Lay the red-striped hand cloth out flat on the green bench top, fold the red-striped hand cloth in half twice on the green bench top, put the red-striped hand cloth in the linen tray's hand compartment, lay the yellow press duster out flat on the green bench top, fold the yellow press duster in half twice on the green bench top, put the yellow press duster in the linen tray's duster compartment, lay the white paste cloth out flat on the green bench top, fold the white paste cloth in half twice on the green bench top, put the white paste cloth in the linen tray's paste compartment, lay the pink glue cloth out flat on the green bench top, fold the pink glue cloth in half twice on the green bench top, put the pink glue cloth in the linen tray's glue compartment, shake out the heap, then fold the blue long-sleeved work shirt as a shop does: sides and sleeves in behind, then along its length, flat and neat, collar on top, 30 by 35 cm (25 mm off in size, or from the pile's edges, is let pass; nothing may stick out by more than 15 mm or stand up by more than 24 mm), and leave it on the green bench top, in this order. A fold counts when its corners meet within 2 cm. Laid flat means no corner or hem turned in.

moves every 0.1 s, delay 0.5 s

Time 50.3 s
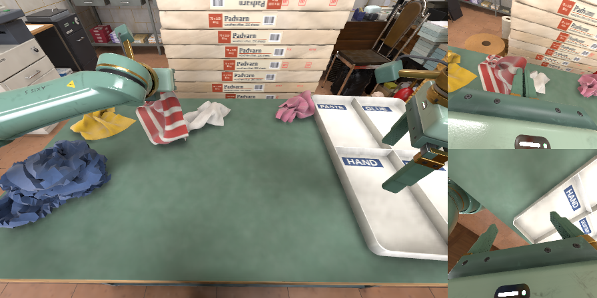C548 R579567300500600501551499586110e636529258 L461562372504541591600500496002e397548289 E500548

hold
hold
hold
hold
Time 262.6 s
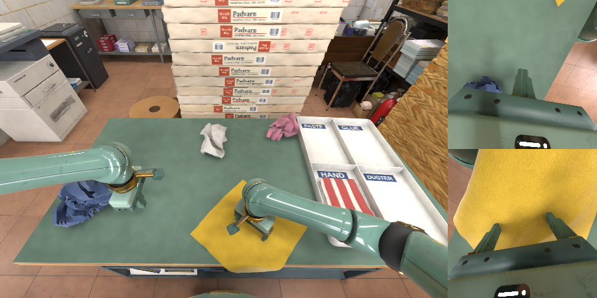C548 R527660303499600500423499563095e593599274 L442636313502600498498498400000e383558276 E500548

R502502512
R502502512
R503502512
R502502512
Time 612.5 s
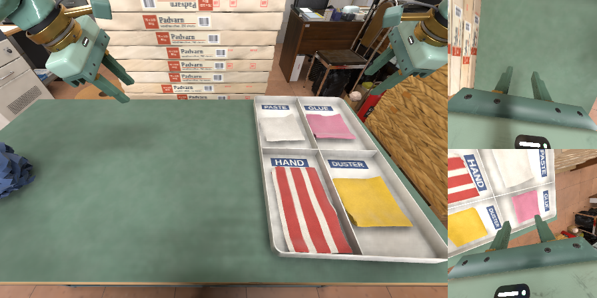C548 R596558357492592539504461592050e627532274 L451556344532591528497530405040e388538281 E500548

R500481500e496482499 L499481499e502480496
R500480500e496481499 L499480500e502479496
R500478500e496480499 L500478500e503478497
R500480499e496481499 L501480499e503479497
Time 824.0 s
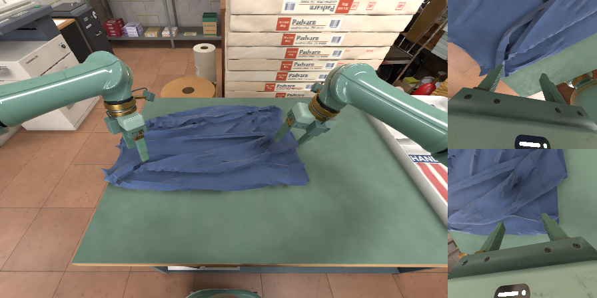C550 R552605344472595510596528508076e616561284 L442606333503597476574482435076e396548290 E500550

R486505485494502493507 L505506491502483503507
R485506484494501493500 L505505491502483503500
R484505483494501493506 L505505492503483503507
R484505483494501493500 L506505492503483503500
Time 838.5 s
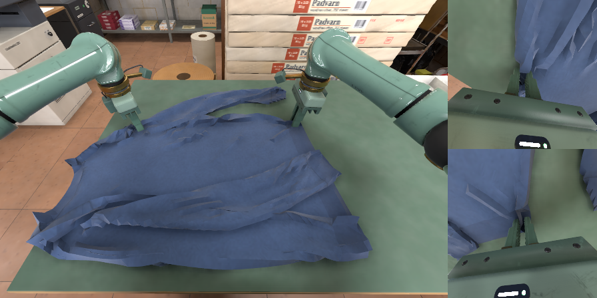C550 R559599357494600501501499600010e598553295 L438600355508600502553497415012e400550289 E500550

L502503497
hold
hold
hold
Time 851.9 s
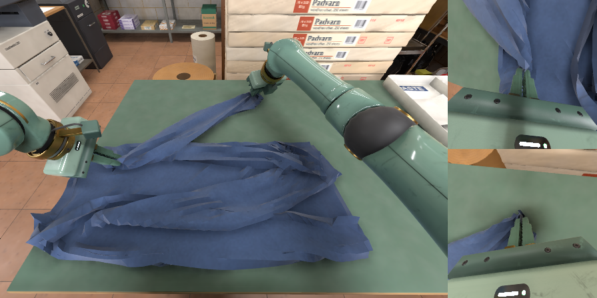C550 R532598398480584551593500536003e568555302 L439592318528590534492537407004e370549249 E500550

R510478488501487502500
R509478487501486502500
R509479487500486502500
R510479486500486503500
R512479482501484502500
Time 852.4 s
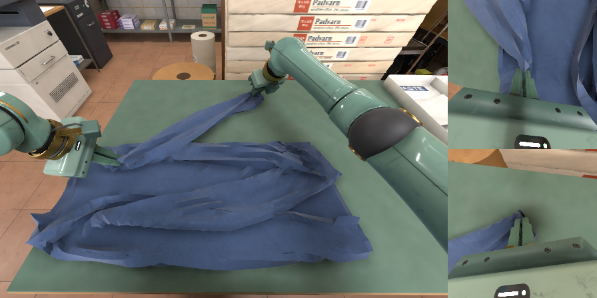C550 R533595396476583550590501543003e573556301 L439592318528590533492537407004e370549249 E500550

R514480476503482501500
R515481473504481500500
R516482473503481500500
R516482473503481501500e525497489
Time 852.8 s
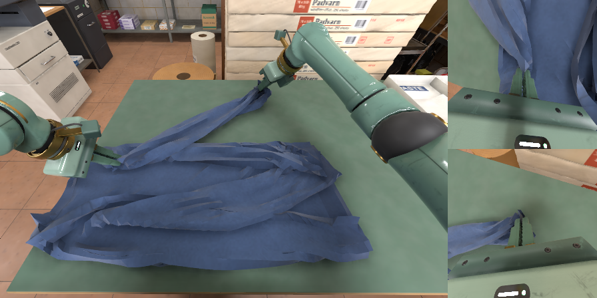C550 R537587391465582545582503558003e580556300 L439592318528590534492537407004e370549249 E500550

R516482472503481501500
R516482471503481500500
R515483471503481500500
R513486469504481500500
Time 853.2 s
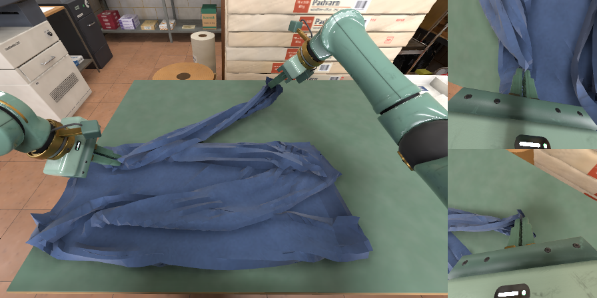C550 R544578380453580538562500578003e594558296 L439592318528590534492537407004e370549249 E500550

R511490467505481500500
R510492466506481500500
R509492466506480500500
R509493466506480499500
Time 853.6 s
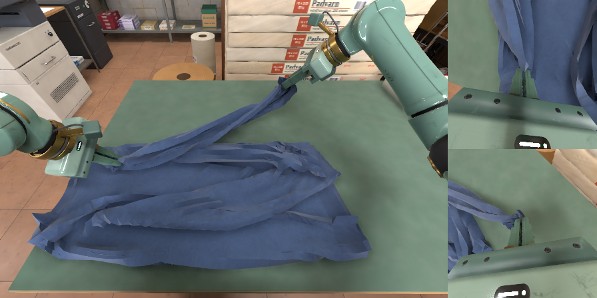C550 R549573370445578530543496590003e601557292 L439593318528590534492537407004e370549249 E500550

R510493467506480499500
R511494466506480500500
R511495467506481500500
R508499468506483500500
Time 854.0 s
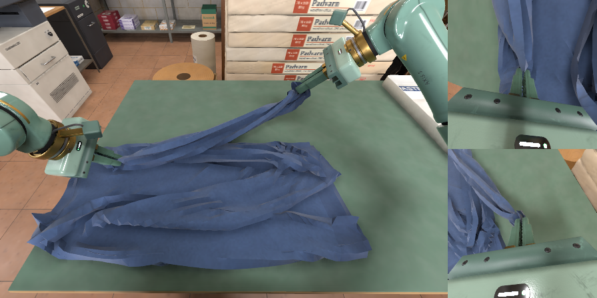C550 R555568355437576519514487598003e612559285 L439593318528590534492537407004e370549249 E500550

R504503470506484500500
R503505472506485500500
R503505473507485501500
R503506471507485501500
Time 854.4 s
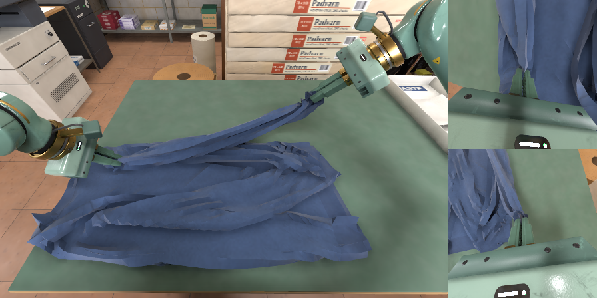C550 R559566341434575509487478597003e619559278 L439593318528590534492537407004e370549249 E500550

R504507470507485500500
R504507470507485500500
R504506471507485501500
R503506471506485501500
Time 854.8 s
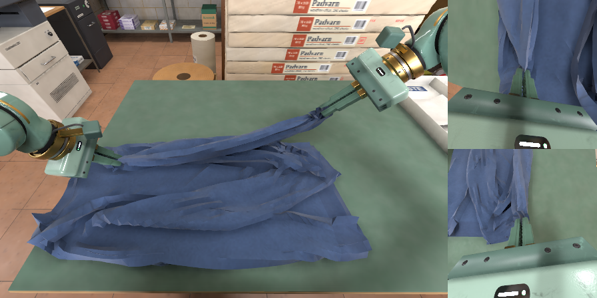C550 R561568330433574502467469589003e624562272 L439593318528590533492537407004e370549249 E500550

R503507471506485501500e507506483
R501510470507486501500
R500513469507486501500
R499515469507485501500
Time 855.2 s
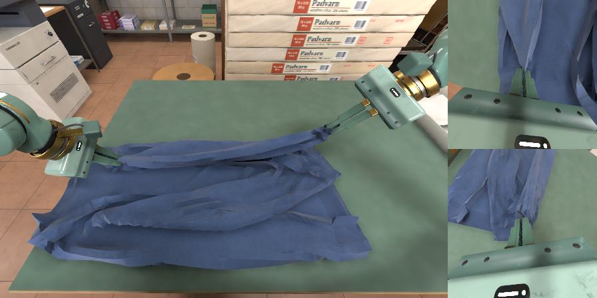C550 R563571319433574496452461579003e628563266 L439593318528590534492537407004e370549249 E500550

R498516469507485501500
R497516469507486502500
R497516469506486502500e502511480
R497516470506486501500
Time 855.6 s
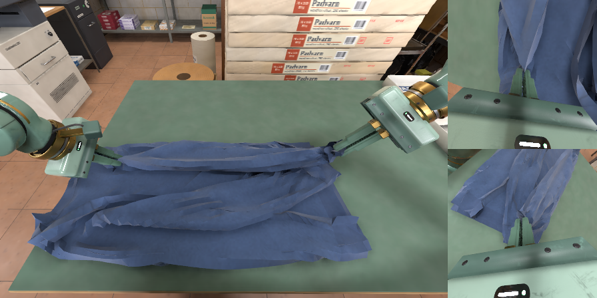C550 R563576305433574489437452561003e632567255 L439593318528590534492537407004e370549249 E500550

R498514473506486501500
R499508483504491501500
R500503493
hold
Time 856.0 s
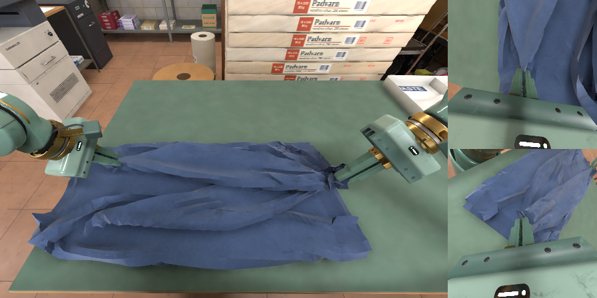C550 R563582294434573484429445544003e634569248 L439593318528590533492537407004e370549249 E500550

hold
hold
hold
hold
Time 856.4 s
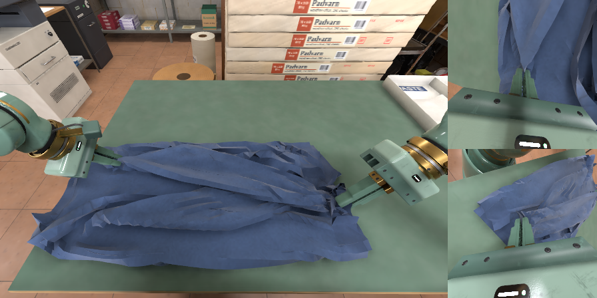C550 R562587285435573479424441529003e634573241 L439593318528590534492537407004e370549249 E500550

hold
R501503498 L500500498
R501507496 L500500497
R501509495 L500500496
R501509496500500499514 L501500496500500500514
R501505498500500499509 L500500497500500500506
R502499499500500500507 L499498497500500500510
R502496499 L499497497
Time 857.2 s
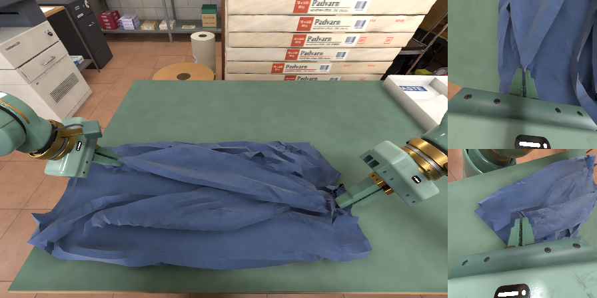C550 R562588285436574479424442529003e634573241 L439593318528590534492537407004e370549249 E500550

R503495500500500500513 L499495497500500500505
R508489502 L496490496498499500500
R513482505500500500503 L493483495497497500505
R516478505 L493479495497495500500
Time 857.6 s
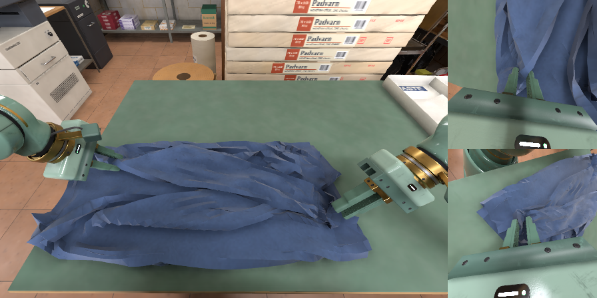C550 R562591283436574479424442529012e634574238 L440593317528590534492537407016e370549248 E500550

R517478506 L492478495496495500500
R517479510499506497500 L486478497496497500500
R517479514497512494503 L479478499496499500503
R516480516497515493500 L476478500496501499500
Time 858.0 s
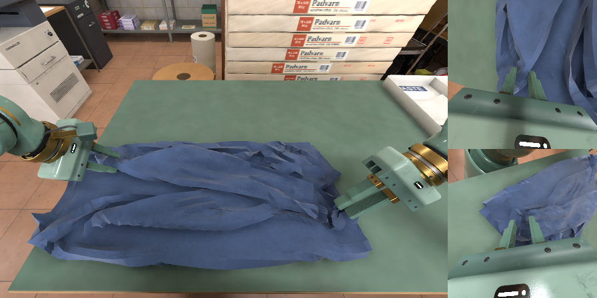C550 R564588284436574479424442529027e635572238 L439591315528590533492536407025e369547247 E500550

R516480516497516493500 L475478501496501499500
R517480516496516492500 L476478502496500499500
R518480516496515492504 L476478502496500500504
R518481517497515492500 L475478501496500500500
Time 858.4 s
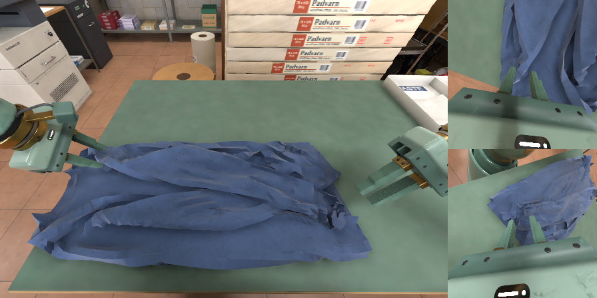C550 R572579287436575481424443532030e638562239 L434582314526592530498531405030e368544245 E500550

R517481517497515493500 L475479501496500499500
R516481516497516493500 L475479500496500499500
R517481516497516492503 L475479500496500500503
R518481516497515492500 L476478500496500500500
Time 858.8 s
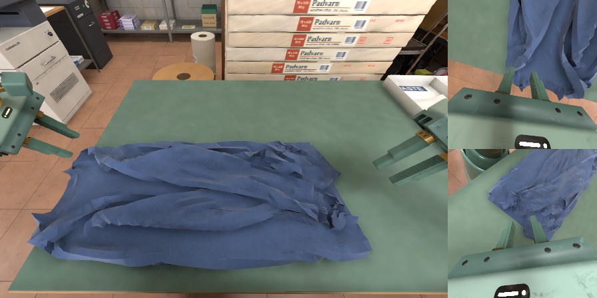C550 R579570295443582492429455554037e641551241 L423571314527593524498525403037e368540242 E500550

R517482515497514493500e497486513 L478480500496500500500
R511489510498509495500 L486488500
R504495503 L495496500499500500500
hold
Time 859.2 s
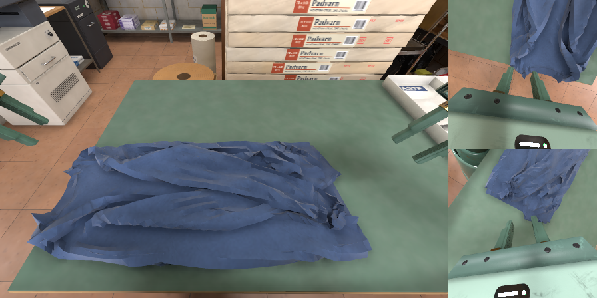C550 R586562301450586499437464569037e640548245 L413563315529594519498520402037e367539241 E500550

hold
L500499499
hold
R500498499 L500498499
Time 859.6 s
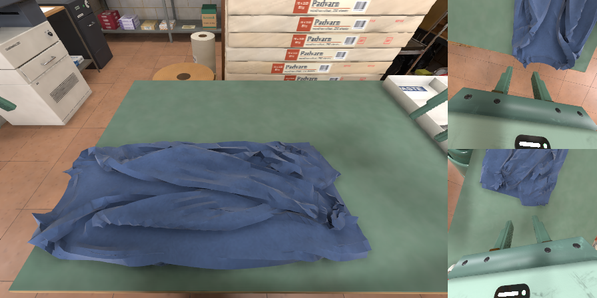C550 R592556307459591504449474582040e639544250 L404556315529595514498515401040e368538244 E500550

R499494500e500492498 L501495500e500497500
R499489499e500486497 L501490499501500500500e501492500
R500483498e499482496 L500484498e501486499
R500479498e498479497 L500479498e502481499
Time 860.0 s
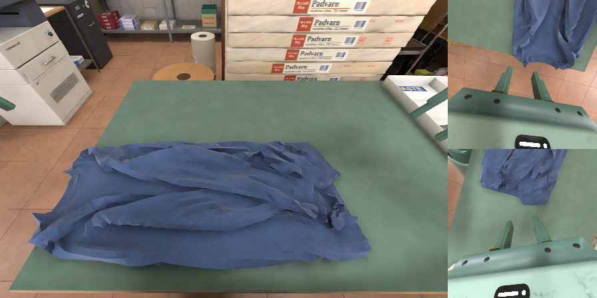C550 R592556307459591504449473582040e639544250 L404556315529595514498515401040e368538244 E500550

R500474499e498475497 L500474499e503477500
R500471499501500500500e497474499 L500471499e503476502
R500471500e497474499 L500471499e503477502
R500475500e498475498 L500475500e503478500
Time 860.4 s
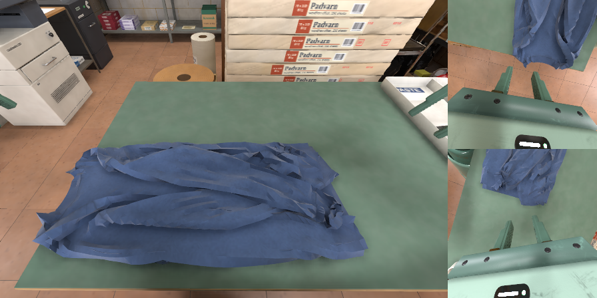C550 R592555308459591504449473582040e639544251 L405556316529595514498515401040e368539245 E500550

R500478500e498477498 L500478500e502479499
R500480499e498480499 L500480500e502481499
R500482500e498482498 L500482500e502482499
R500481500e498480498 L500481500e502481498
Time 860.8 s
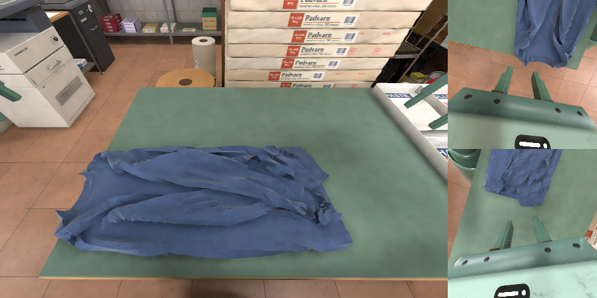C550 R592554313459591505449473581040e638543255 L405554321529595514498515401040e369540250 E500550

R500480499e498479498 L500480499e502480498
R500480499e498480498 L500480499e502480498
R500480500e498479498 L500480500e502480499
R500480500e498479499 L500480500e502480499
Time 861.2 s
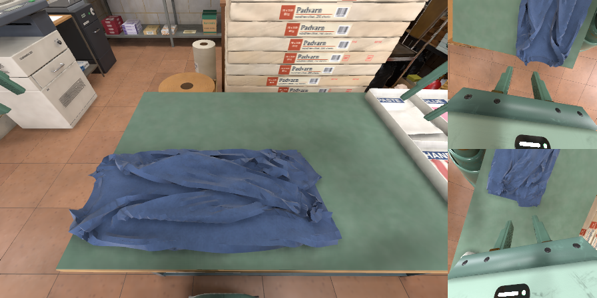C550 R592553318459591504449473581040e637541259 L404554325529595514498515401040e371539255 E500550

R500481500e498480499 L500481500e502481499
R500483500e498481498 L500482500e502482499
R500480500e498478498 L500480500e502480499
R500479500e498478499 L500480499e502479499
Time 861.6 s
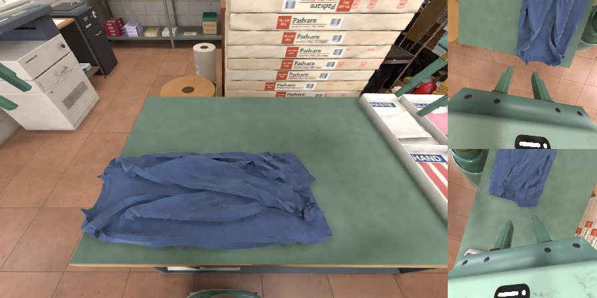C550 R592554322459591504449473581040e636541262 L404554329529595514498516401040e371539258 E500550

R500480499e498480499 L500481499e502480499
R500481500e498479498 L500481500e502479499
R500479500e498476498 L500479501e502477499
R500479500499500500500e498476498 L500479500e502477499
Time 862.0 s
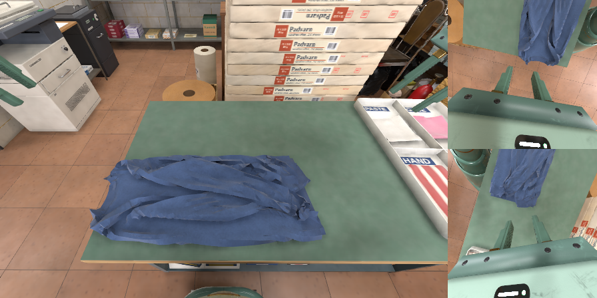C550 R592554324459591504449473581040e635542264 L404555332529595514498515401040e372540261 E500550

R500483500e499479498 L500483500e502478498
R500489500e499484498 L500489500e501484498
R500494500 L500494500500500500500
R500498500
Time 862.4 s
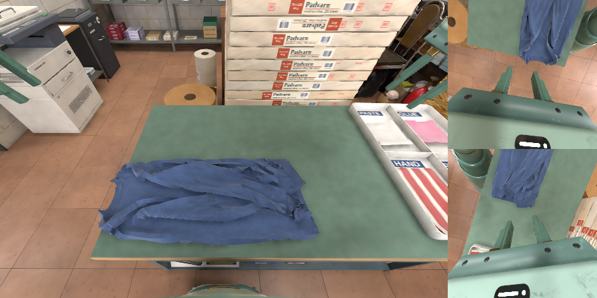C550 R592555328459591504449473581040e634542267 L404555335529595514498515401040e373540263 E500550

hold
hold
hold
hold
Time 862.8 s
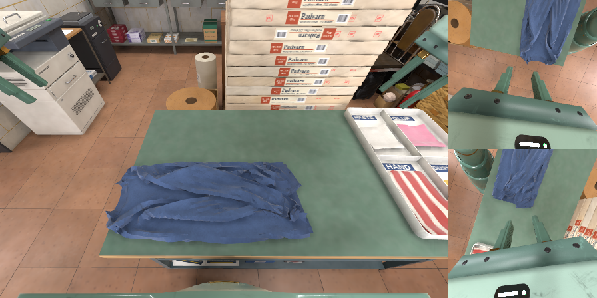C550 R592557330459591503449474582040e634542269 L404558338529595514498515401040e374540265 E500550

R496518500499505498505
R493537501497509496504
R492545500497510496500
R492544500497510496500
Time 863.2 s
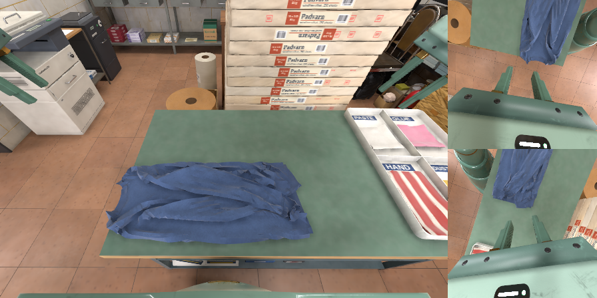C550 R592557330459591504449474582040e634541269 L404558338529595514498515401040e374540265 E500550

R492544501497510496500
R491543502497510496504
R491543502497510496500
R491543501497509495504
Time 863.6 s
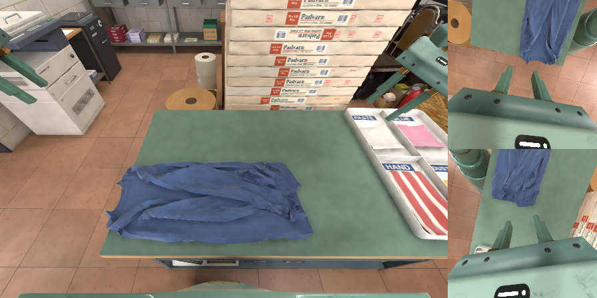C550 R589570331463593505456478587044e634546267 L404558338529595514498515401040e374540265 E500550

R492544501497510495500
R492544501497510496500
R492545500497510496500
R491546500497510495503
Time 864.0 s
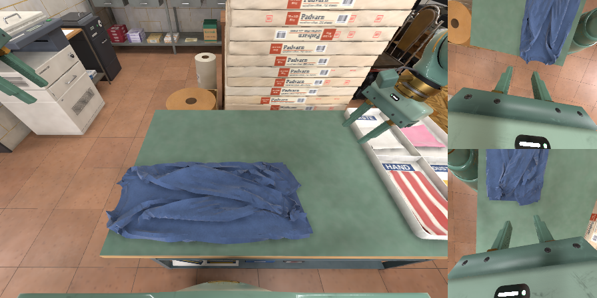C550 R586589332470595505469485594048e633553267 L404558338529595514498515401040e374540265 E500550

R490545501497510495500
R490544501498510496500
R490543500498510496500
R491540499497509496500
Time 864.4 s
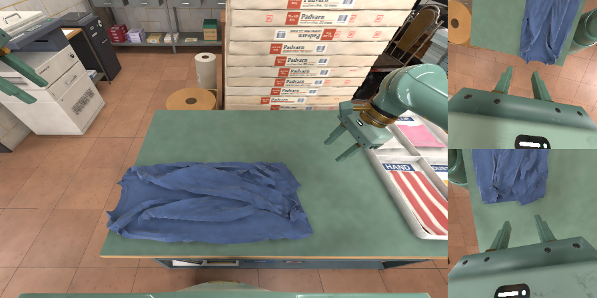C550 R582608332477597504482492598050e630560269 L404558338529595514498515401040e374540265 E500550

R494524499498506497500
R498508500500502499505
hold
hold
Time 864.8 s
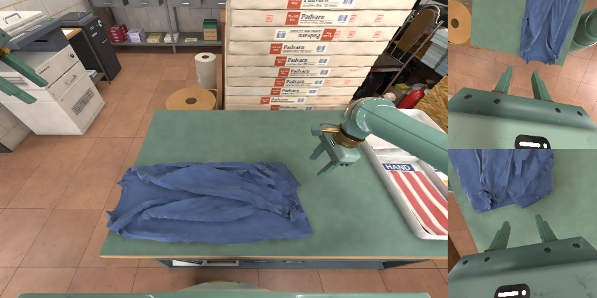C550 R578625333483598502494497600053e627566271 L404558338529595514498515401040e374540265 E500550

R500499499500500500497
hold
hold
R500510502500500498503
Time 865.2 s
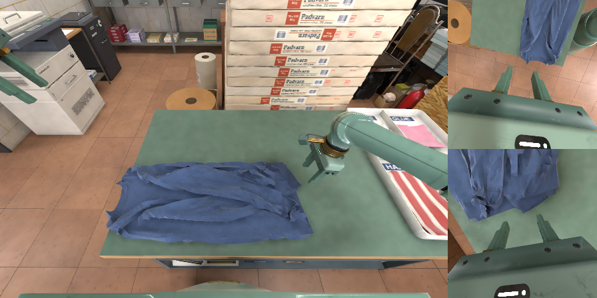C550 R576634333486599501501499600058e623572273 L404558338529595514498515401040e374540265 E500550

R500521505500500496506
R499526506500500496500
R499525506501500496503
R499525505501500496500
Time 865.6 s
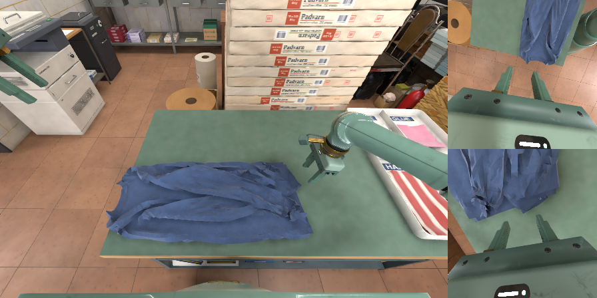C550 R576634332486599501501499600055e623572272 L404558338529595514498515401040e374540265 E500550

R499523504500500496500
R499518503
R500512501
R500509500
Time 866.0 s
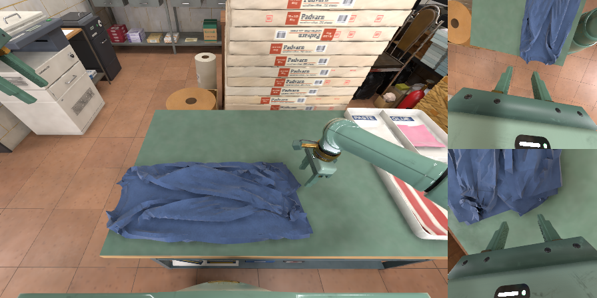C550 R576644335491600501501499600064e618576275 L404558338529595514498515401040e374540265 E500550

R500509499
R500509500
R500508500
R500505500
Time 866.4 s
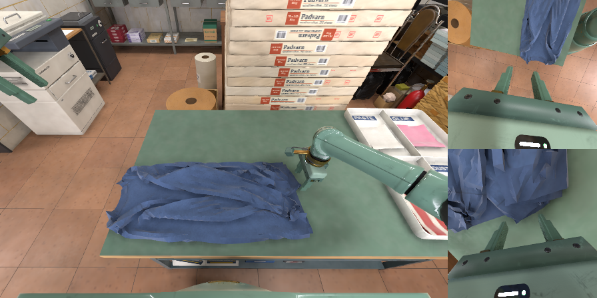C550 R575652336495600501501499600064e614579276 L404558338529595514498515401040e374540265 E500550

hold
hold
R501500500500500500488
hold
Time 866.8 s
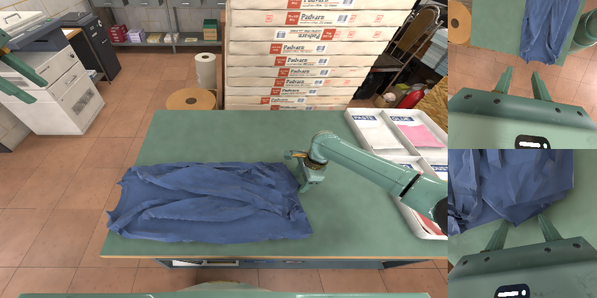C550 R575656336495600501501499600064e613582276 L404558338529595514498515401040e374540265 E500550

R500500499
hold
hold
R500500500500500500490
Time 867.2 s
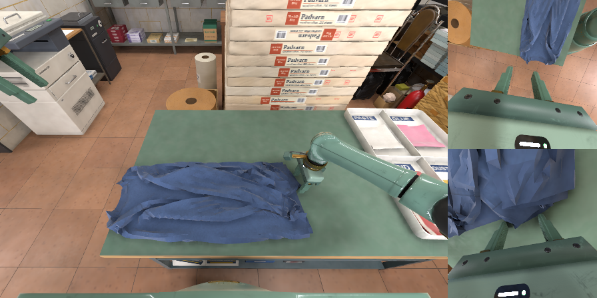C550 R575657336495600501501499600063e613582276 L404558338529595514498515401040e374540265 E500550

R500500500500500500490
R500500499500500500497
hold
hold
hold
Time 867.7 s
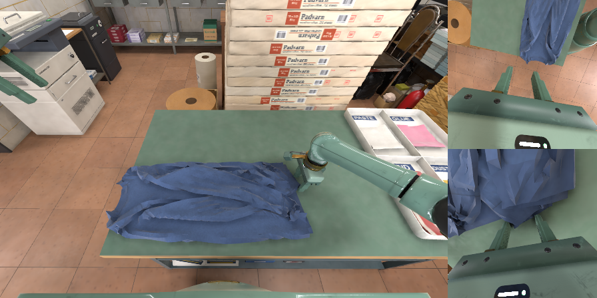C550 R575657336494600501501499600042e613582276 L404558338529595514498515401040e374540265 E500550

R500500500500500500490
hold
R500500499
hold
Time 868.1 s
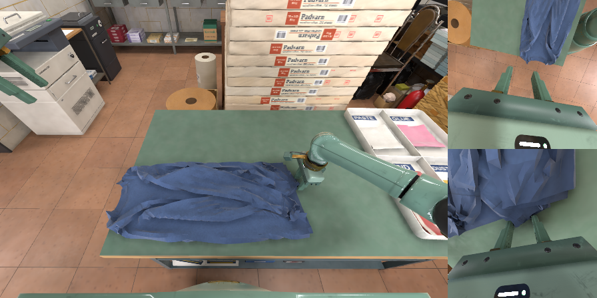C550 R575657336494600502501499600039e613582276 L404558338529595514498515401040e374540265 E500550

hold
hold
hold
hold
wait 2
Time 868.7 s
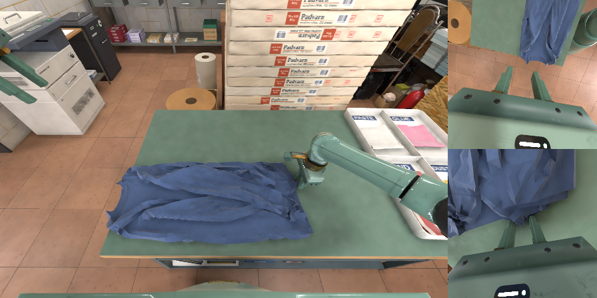C550 R575657336494600502501498600029e613582276 L404558338529595514498515401040e374540265 E500550

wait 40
R500500500500500500490
R500500499500500500490
R500500499500500500497
hold
hold
hold
R500500500500500500492
hold
R500500499500500500497
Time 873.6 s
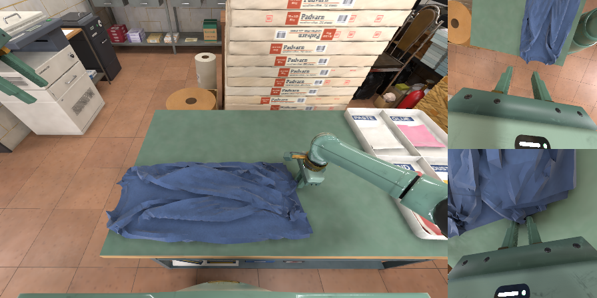C550 R575657336494600502501498600015e613582276 L404558338529595514498515401040e374540265 E500550

hold
R500500499500500500504
R500500500500500500495
R500499500
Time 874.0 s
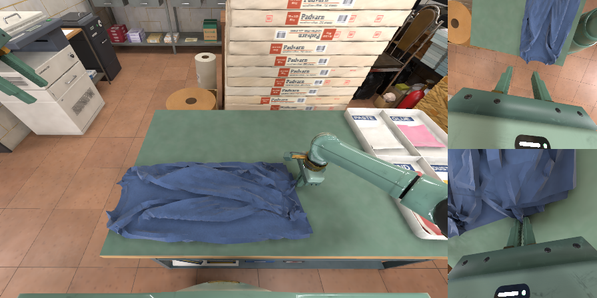C550 R575657336494600502501498600006e613582276 L404558338529595514498515401040e374540265 E500550

hold
hold
hold
hold
